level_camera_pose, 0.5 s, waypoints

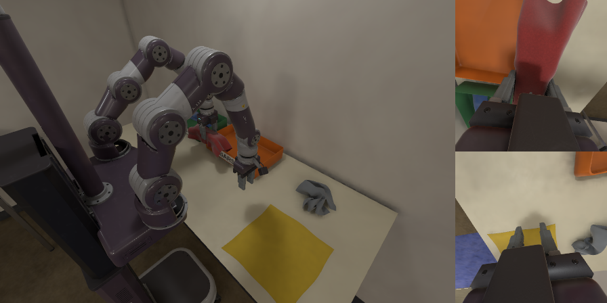R 56 619 580, 0 100 0, 72 0 69, 36. L -109 608 914, 0 100 0, -72 0 -69, 62. Base. Camera 760, -2 62 78, 100 3 0
R514655395500600500572500569036 L473652478500600500428500431062 B500500500

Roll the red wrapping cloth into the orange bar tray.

L473652478500600500428500431054 B511487501
